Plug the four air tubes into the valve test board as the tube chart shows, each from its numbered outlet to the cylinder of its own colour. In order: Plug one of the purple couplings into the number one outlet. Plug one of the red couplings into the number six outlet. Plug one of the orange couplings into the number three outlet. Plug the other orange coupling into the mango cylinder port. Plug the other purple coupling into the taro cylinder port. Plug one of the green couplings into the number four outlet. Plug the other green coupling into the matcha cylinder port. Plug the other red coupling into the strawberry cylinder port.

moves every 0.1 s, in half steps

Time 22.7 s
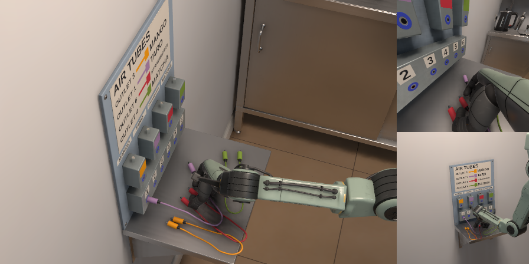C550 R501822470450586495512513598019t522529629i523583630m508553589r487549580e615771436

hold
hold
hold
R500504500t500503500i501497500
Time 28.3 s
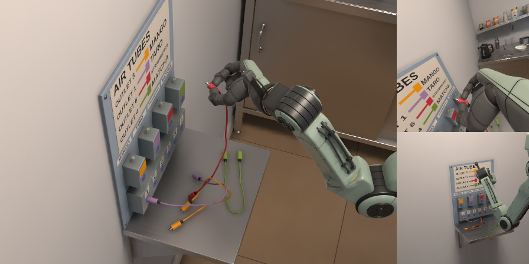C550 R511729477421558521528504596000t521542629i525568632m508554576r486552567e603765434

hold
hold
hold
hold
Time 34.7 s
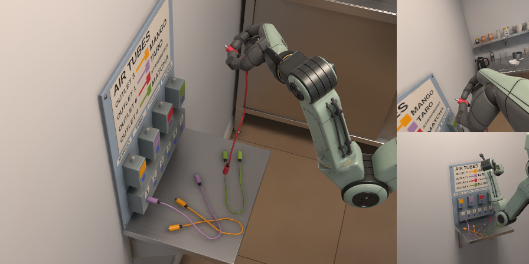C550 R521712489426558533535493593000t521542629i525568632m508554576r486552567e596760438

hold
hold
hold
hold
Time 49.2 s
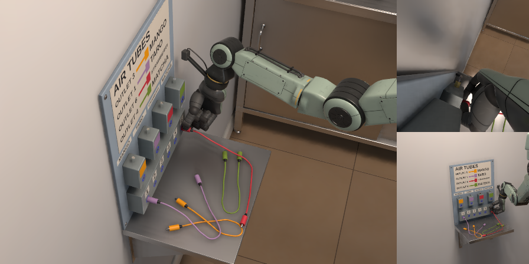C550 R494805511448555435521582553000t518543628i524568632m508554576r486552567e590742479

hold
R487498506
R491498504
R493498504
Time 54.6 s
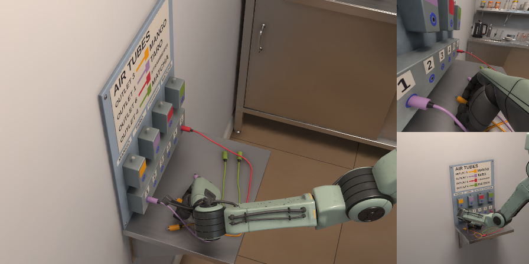C550 R494823461456587520541500591005t522538628i524573630m508552590r486548580e594759428

Rt500502500i501495500
Rt500502500i500495500
Rt500501499i500498499m500500499
Rt501505498i501494497m500500497r500501497
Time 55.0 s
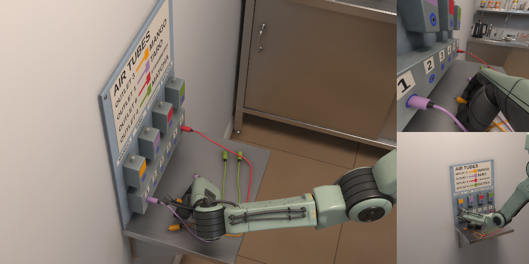C550 R494823461456587520541500591002t522539629i524569631m508552589r486548579e594760428

R500502500t501510496i502490495m500499496r500500496
R500492500t502517492i503484491m500500496
R500480500t503523488i504479487m500500496r500500497
R500462500t503521489i503480487m500500496r500500497
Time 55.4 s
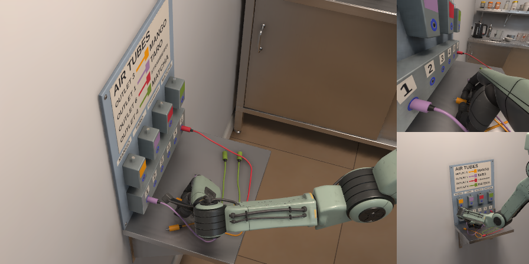C550 R494820461456587520541500591000t522542628i526567631m508552584r486549575e595760428

R504446500t502517491i502483490m500500496r500500497
R509426500499500503500t502514493i502486492m500500496r500501497
R513412500498498505500t502515493m500500496r500501497
R517406498499496512500t503517492i503483490m500500496r500501497
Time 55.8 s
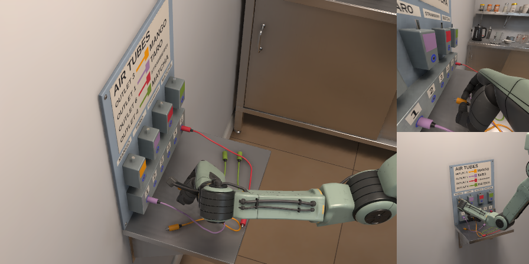C550 R496803461452586518540502592000t521542628i525567631m508552579r486550571e599763429

R521408496503496519500t503519490i504481488m500501497r500501497
R522408496504498522500t504521488i504479486r500501497
R522408496504498522500t504523486i504477484m500502499r500501498
R523408493504496522500m500501499r500501499
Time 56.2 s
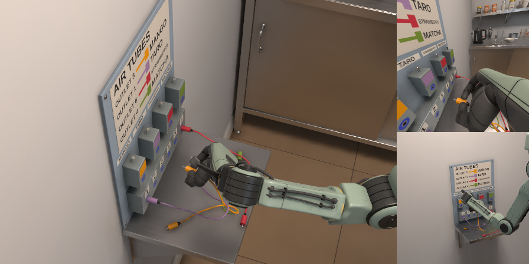C550 R501782460439577519537507593000t522542629i525567631m508554576r486551568e607767429

R523410493504496522500
R523408493504498522500
R523408493504498521500
R521408494505496520500
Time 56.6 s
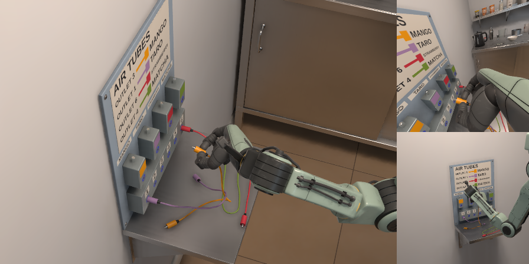C550 R506761459427565519533510594000t522542629i525567631m508554576r486551568e612769428

R521412494504496518500
R521424494504496516500
R521438496502496513500
R519458497500498509500
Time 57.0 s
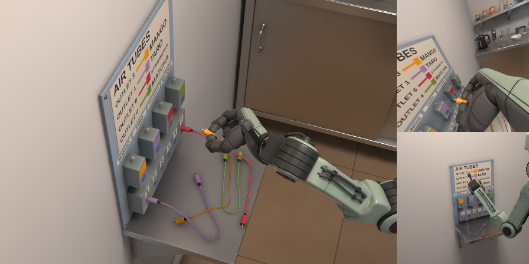C550 R509746458420557518529511595000t522542629i525567631m508554576r486551568e613770427

R515472499500498504500t503522487i504479485
R510486502t503520489i504481487r500501499
R505496502500498500500t503516492i503484490m500501498r500501498
Rt502511495i502488493
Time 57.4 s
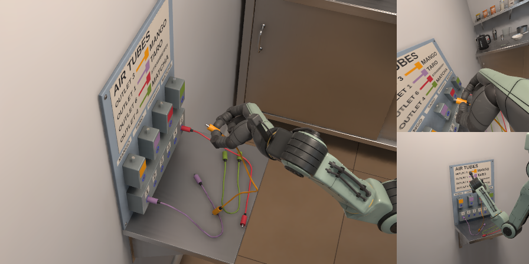C550 R512743458419556516527512596000t521542629i524567631m508555575r486552566e613770428

Rm500500499
Rm500499501r500500501
hold
hold
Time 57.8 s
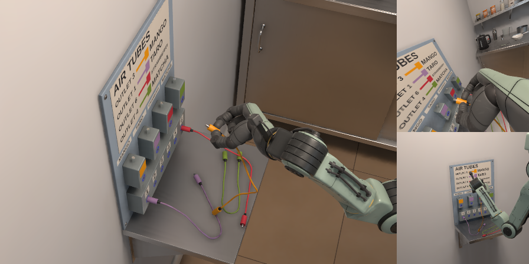C550 R512743458419556516527512596000t521542629i524567631m508554575r486552567e614770428

hold
R502510504
R504522507499500498500
R505538511497498495500
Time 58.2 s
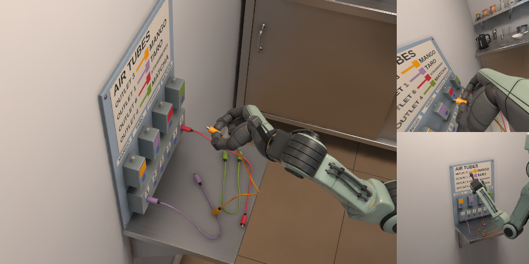C550 R512746459419557516527512595000t521542629i524567631m508554575r486552567e615771428

R507552514496496491500
R510572520493492486500
R513586527491486482500
R514590538491484482500t503513494
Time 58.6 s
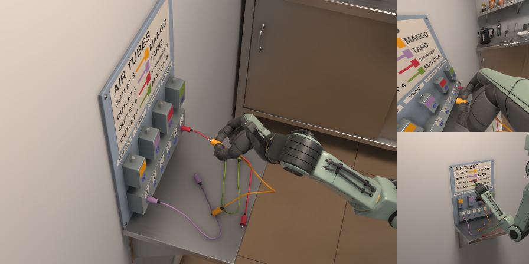C550 R515763463425566506521515597000t521542629i524567631m508554575r486552567e622773432

R512586547493486481500t503515492i503485491m500500501
R510582555493488481500t503517491i504483489
R505578560493492481500t503519489i504481487
R496578560490496480500t504522488i504479486
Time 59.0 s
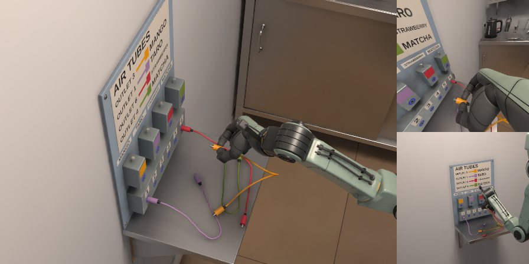C550 R517779474434575497516517597000t521542629i524567631m508554576r486552567e628775436

R482578554490498480500t504524486i505478484
R461574528491502482500
R438568502492506484500
R422558478493506486500
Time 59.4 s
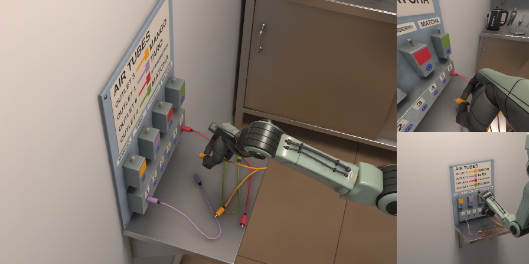C550 R507798479446583491520523595000t521542629i525567631m508554576r486552567e619772440

R419546467495506489500
R425532470496506493500
R436520478496504496500
R453510490496500497500
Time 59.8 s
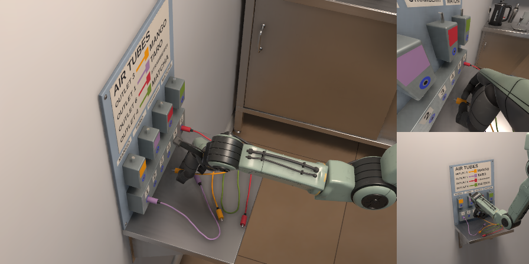C550 R492805474450586490524525594000t521542629i525567631m508554576r486552567e602765440

R465504497497498499500
R480502501
R491500500
Rt504522487i505479485m500500499
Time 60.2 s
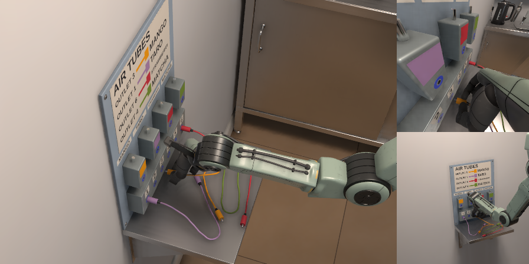C550 R488806474450586489524526594000t521542629i525567631m508554576r486552567e598762440

Rt503518490i504482488m500501498r500500499
R500498500t503514493i503486491
Rt502511495i502489494
Ri502489493
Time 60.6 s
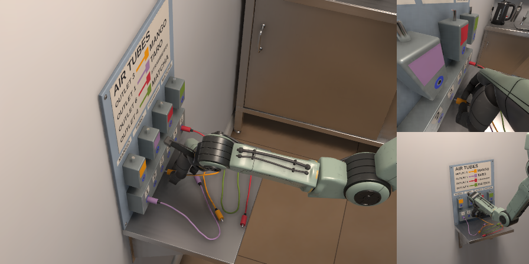C550 R488806474450586489524526594000t521542629i524567631m508555574r486552566e598762440

R500498500499502498500m500499501r500500501
R500498500498514496500
R498496501498524496500
R498498501498518496500
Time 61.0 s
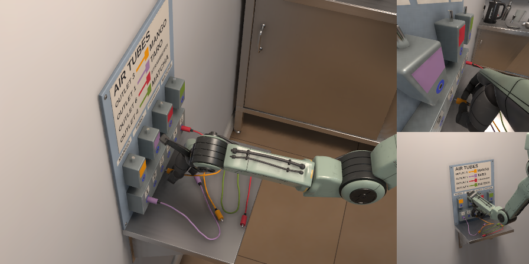C550 R488805474451587494535526590000t521542629i524567631m508554575r486552567e595760440

hold
R501500502
hold
hold
hold
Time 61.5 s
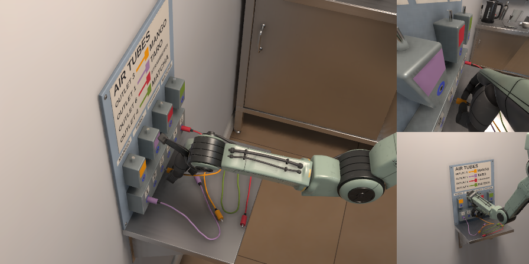C550 R488806474451587494536526590000t521542629i524567631m508554575r486552567e593759440

R498500501501500502500
hold
R496500502
R495498503
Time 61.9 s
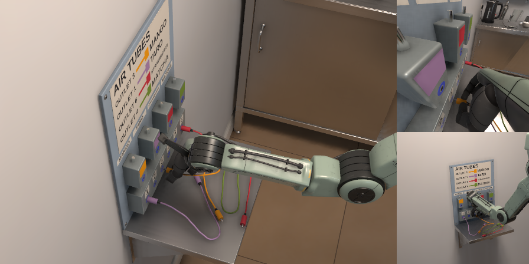C550 R487806475451587494535526590000t521542629i524567631m508554575r486552567e593759440

R493500504
R494500501
R494498501
R493498504t503512494i503487493m500500501
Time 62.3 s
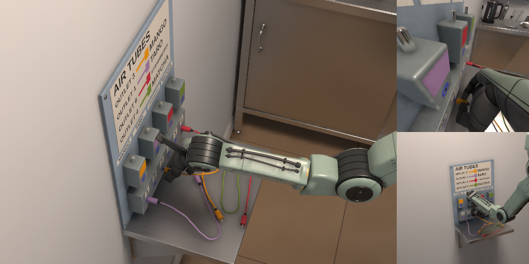C550 R486806475451587494536526590000t521542629i524567631m508554575r486552567e592758440

R493498504501500502500t503515492i503485491
R492498502t503517491i503483489
Rt504520489i502480487
Rt504522488i502478486
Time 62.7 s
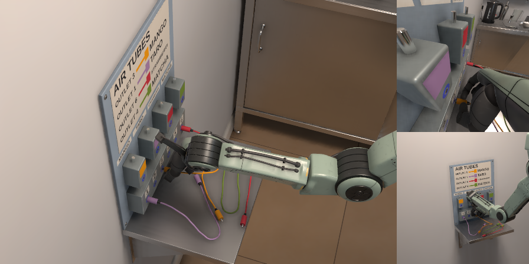C550 R486806475450587495536526590000t520542628i526567632m508554576r486552567e592758440

R494498501t506524486i504476483
Rt506524486
hold
hold
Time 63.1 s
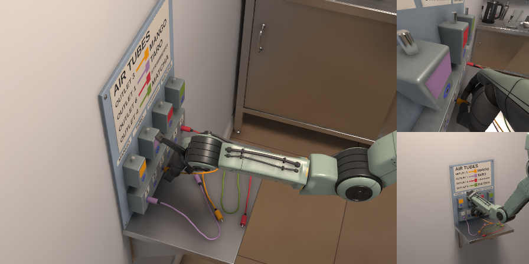C550 R486805475450587495536526590000t520542629i525567632m508554576r486552567e592758440

R492500502
R487500502
R486500503
R486500503
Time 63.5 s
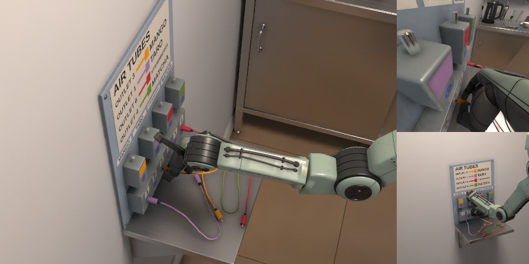C550 R485805475451587495536526590000t519542628i524567632m508554576r486552567e591757440

R484500504
R482498504
R480498505
R478498504
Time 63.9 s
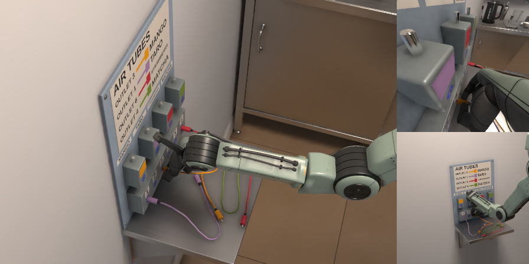C550 R484805476450587495536526590000t519542628i524567632m508554576r486552567e590756440

R480498505
R480496505
hold
hold
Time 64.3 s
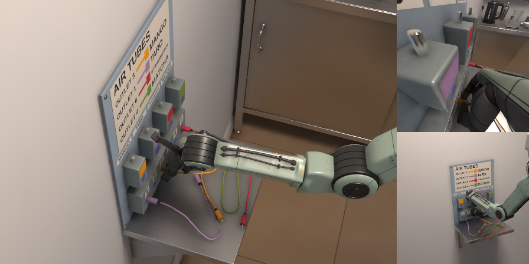C550 R484806476451587495536526590000t519542628i524568632m508554576r486552567e589755441

R486498503
R490498503
R492498502500498500500
hold
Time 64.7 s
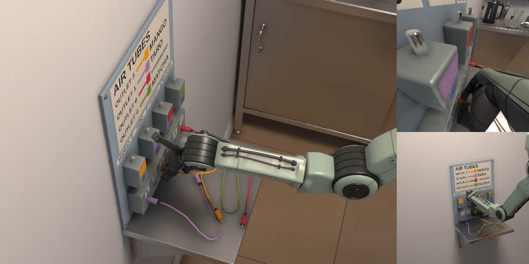C550 R484806476451587495535526590000t519542628i524567632m508554576r486552567e590756441

hold
R492498502t504512494i503487493
R494498501t499500500i500499500
R494498501t499499500i499500500
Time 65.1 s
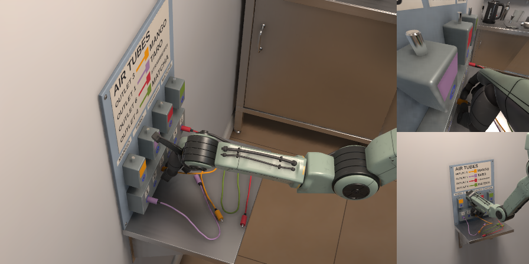C550 R484805476450587495535526590000t518542628i525568632m508554576r486552567e590756441

R496498500t500499500i498501500
Rt501499500i500501500
R502500499t501499500i500502500
R512488496500494500500t500495500i499505499m500500501r500500501
